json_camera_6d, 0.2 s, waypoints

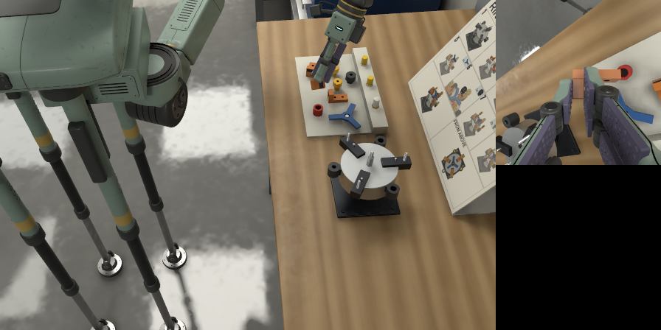R 172 -214 1234, -34 80 50, 39 -36 85, 11. Base. Camera 1009, -4 -61 -79
{"arm": {"position": [0.172, -0.214, 1.234], "rotation": [-0.856, -0.481, 0.191, 0.391, -0.359, 0.847], "gripper": 0.011}, "base": [0.000, 0.000, 0.000]}

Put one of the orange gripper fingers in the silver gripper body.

{"arm": {"position": [0.191, -0.194, 1.208], "rotation": [-0.797, -0.443, 0.411, 0.542, -0.221, 0.811], "gripper": 0.000}, "base": [0.000, 0.000, 0.000]}
